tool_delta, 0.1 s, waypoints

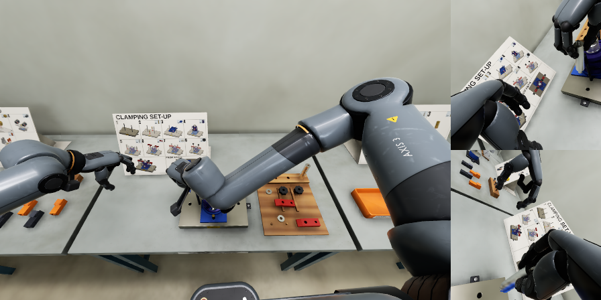R -142 485 300, -2 98 19, -75 -14 64, 13, tips 17 32 123, 25 61 125, 6 61 124, -13 42 56. L -346 464 307, 0 100 0, -47 0 -88, 57, tips 17 -10 124, 27 -84 125, 6 -84 125, -13 -40 67. Base. Head -4 47. Camera 687, 0 73 68, 100 0 0

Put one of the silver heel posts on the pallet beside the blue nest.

R513495556503502505487t503523491i499487496m500489495r500500500 L500500499500500500499t500501500i500500500m500499500r500500500 B500500500 E495501
